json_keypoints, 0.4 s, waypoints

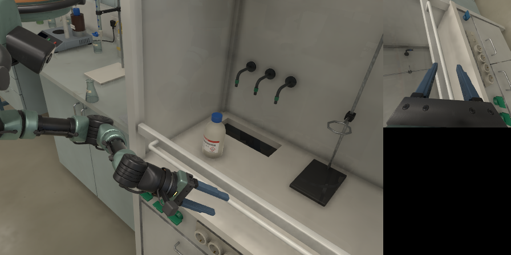R 639 -107 1072, 86 7 -51, -51 -7 -86, 48. Camera 511 -637 1676, 7 82 -57, 100 -5 6
{"arm": {"points": [536.0, -114.6, 1133.6, 656.1, -104.4, 1101.4, 621.5, -109.0, 1043.0]}}

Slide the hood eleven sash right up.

{"arm": {"points": [560.3, -122.0, 1110.3, 678.1, -86.0, 1090.6, 655.2, -108.2, 1030.5]}}
